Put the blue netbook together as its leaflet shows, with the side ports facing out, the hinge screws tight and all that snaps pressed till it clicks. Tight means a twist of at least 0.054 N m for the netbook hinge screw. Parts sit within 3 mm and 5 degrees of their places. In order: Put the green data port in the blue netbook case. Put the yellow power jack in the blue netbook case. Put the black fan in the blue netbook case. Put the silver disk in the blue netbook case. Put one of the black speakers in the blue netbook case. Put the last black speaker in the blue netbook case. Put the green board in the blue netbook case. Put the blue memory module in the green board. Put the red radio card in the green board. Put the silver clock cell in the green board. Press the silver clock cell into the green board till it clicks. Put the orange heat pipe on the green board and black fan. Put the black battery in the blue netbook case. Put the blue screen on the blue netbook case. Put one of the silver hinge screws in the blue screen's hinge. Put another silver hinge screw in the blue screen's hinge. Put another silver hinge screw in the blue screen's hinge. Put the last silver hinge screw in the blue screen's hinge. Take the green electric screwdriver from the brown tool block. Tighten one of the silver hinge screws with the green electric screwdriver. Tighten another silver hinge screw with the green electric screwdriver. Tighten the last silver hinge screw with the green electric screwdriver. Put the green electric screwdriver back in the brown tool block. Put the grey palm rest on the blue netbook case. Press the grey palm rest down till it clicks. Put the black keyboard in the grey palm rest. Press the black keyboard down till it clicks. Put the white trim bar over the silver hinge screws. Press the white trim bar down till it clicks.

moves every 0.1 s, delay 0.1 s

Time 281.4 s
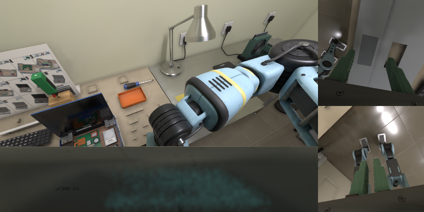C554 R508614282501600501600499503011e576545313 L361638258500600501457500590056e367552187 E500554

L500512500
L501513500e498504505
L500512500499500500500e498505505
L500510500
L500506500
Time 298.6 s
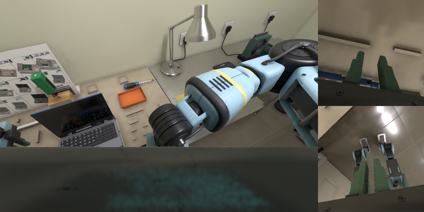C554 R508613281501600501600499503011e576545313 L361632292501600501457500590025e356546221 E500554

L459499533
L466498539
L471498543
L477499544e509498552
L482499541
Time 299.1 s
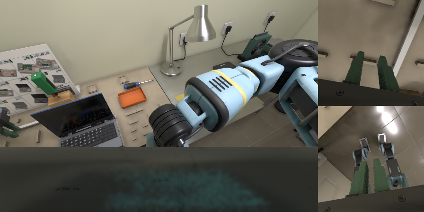C554 R508614281501600501600499503011e576545313 L340632311501600500457500590025e356546241 E500554

L487498532
L493500519
L496500509
hold
hold
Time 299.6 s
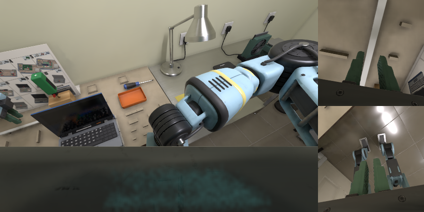C554 R508614282501600501600499503011e576546313 L334632325500600500457500590025e361546259 E500554

hold
L500507500
L500515500500499500500
L500523500
L500525500
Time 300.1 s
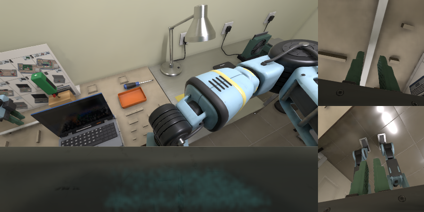C554 R508614282501600501600499503011e576546313 L334636325500600500457500590025e362548260 E500554

L500521500
L500514500
L500507500
L500503499
hold
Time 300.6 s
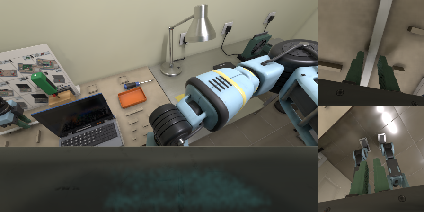C554 R508614282501600501600499503011e576546313 L334644325500600501457500590025e364552264 E500554

hold
L500500500500500500475
hold
hold
hold
L500498500
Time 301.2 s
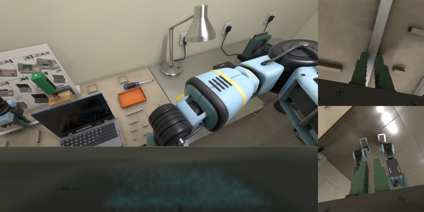C554 R508614282501600501600499503011e576546313 L334644325500600501457500590014e363552264 E500554

L500492500
L501484499
L504477491501500500500
L508475481502500501500
L515483466502500501500
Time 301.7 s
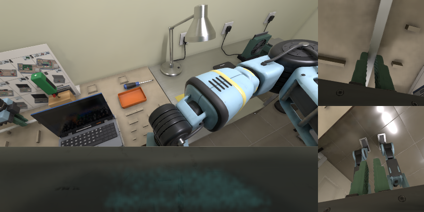C554 R508614281501600501600499503011e576546313 L335638324500600501457499590014e361548259 E500554

L521492456503500501500
L523498451503500501500
L524500451503500501500
L527500453502500501500e500505443
L531500457503500501500e505506447
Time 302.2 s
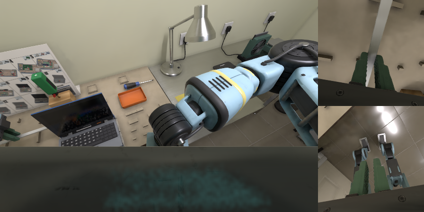C554 R508614282501600501600499503011e576546313 L345633301497600507457492590014e355546228 E500554

L540501470503500501500
L547501483503500501500
L551499502503500501500
L552500515503500501500
L551500523503501501500
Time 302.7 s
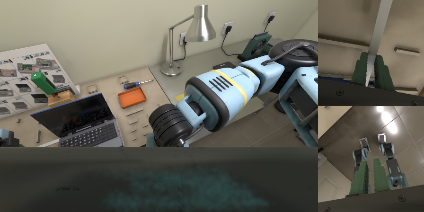C554 R508613281501600501600499503011e576545313 L367633288494599513457486589014e357546212 E500554

L550499524503500501500
L550499524503500501500
L551500525503500501500
L550500525503500501500e506498558
L550499525503500501500
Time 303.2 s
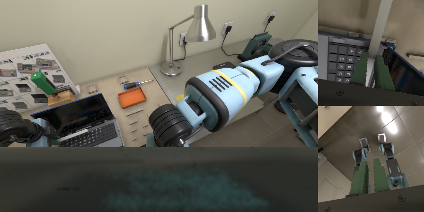C554 R508613281501600501600499503011e576545313 L395633301492598518458480588014e356546236 E500554

L546499524503500501500
L541502521503500501500
L524505518
L507509513
L499507507
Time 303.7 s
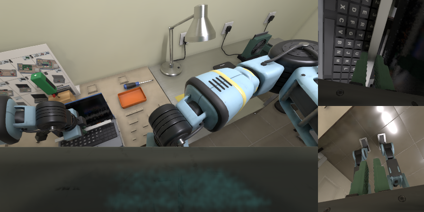C554 R508614281501600501600499503011e576545313 L416634313490597522458475587014e363546263 E500554

L499503503
L500500501
hold
L500500500
L499504501
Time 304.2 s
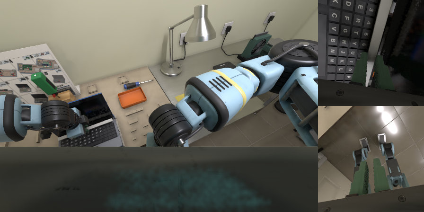C554 R508614281501600501600499503011e576545313 L416636315490597523458475587014e364547265 E500554

L499507502
L499508502
L499506501
hold
hold
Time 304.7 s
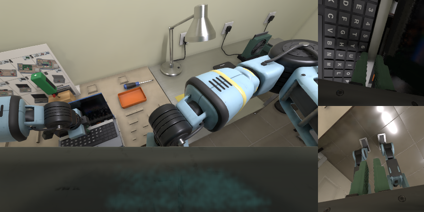C554 R508614281501600501600499503011e576546313 L416638315490597523458475587014e364548266 E500554

L500501500500500500515
L500502500500500500505
hold
hold
L500500499
L500497498
